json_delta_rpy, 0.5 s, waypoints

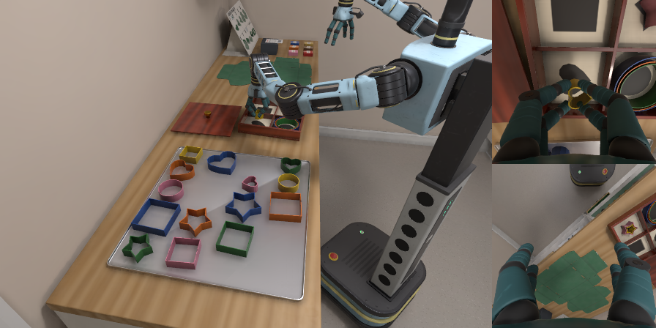R 540 -180 1161, 0 0 -100, 0 100 0, 112, tips 19 -66 131, 19 66 131, -19 66 131, -19 -66 131. L 587 256 925, 0 0 -100, -81 -58 0, 8, tips 18 12 130, 19 -12 130, -19 -11 130, -19 11 130. Base. Camera -300 1040 1589, 61 -49 -63, -63 -77 0

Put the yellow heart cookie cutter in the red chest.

{"right": {"position": {"x": 0.1, "y": -0.1, "z": -0.1}}, "left": {"position": {"x": 3.5, "y": 2.6, "z": -12.1}, "rotation": {"roll": 0.0, "pitch": 0.1, "yaw": -0.5}, "grip": 0.00, "thumb": {"thumb_x": -1.0, "thumb_y": -2.0, "thumb_z": -1.0}, "index": {"index_x": 2.0, "index_y": 4.2, "index_z": -1.3}, "middle": {"middle_x": 2.0, "middle_y": 5.0, "middle_z": -2.1}, "ring": {"ring_x": 2.0, "ring_y": -5.0, "ring_z": -2.5}}, "base": {"forward": 0.1, "left": -0.2, "turn_left": 0.0}}
